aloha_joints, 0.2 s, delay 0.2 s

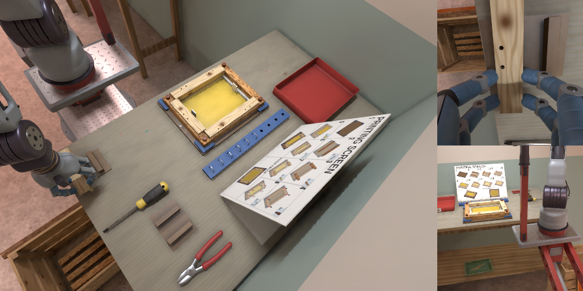R joints 23 24 128 0 28 -110, 681 -161 865, 0 0 -100, 5 100 0, 26, tips 18 -21 146, 18 21 146, -18 22 146, -18 -21 146. Torso joints 380. Base. Camera 1036 -15 1505, -27 35 -90, 65 75 10
[0.395, 0.424, 2.233, 0.003, 0.490, -1.917, 0.21, 0.018, -0.021, 0.146, 0.018, 0.021, 0.146, -0.018, 0.022, 0.146, -0.018, -0.021, 0.146, 0.380, 0.000, 0.000, 0.000]

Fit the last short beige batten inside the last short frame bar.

[0.397, 0.400, 2.224, 0.003, 0.524, -1.919, 0.09, 0.018, -0.011, 0.142, 0.018, 0.006, 0.140, -0.018, 0.006, 0.141, -0.018, -0.005, 0.140, 0.380, 0.000, 0.000, 0.000]
